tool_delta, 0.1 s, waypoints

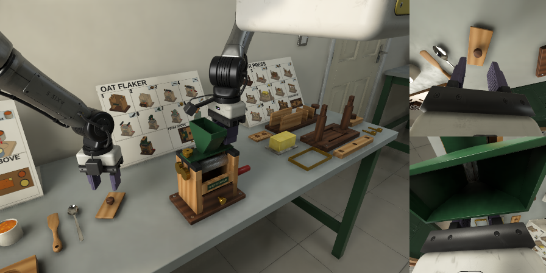R 54 308 609, 0 100 0, -56 0 83, 32. L -269 413 543, 0 100 0, 100 0 -3, 44. Base. Camera 1349, 0 45 89, 100 1 0

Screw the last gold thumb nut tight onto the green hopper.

R500500500500500501497 L500500500500500500500 B500500500
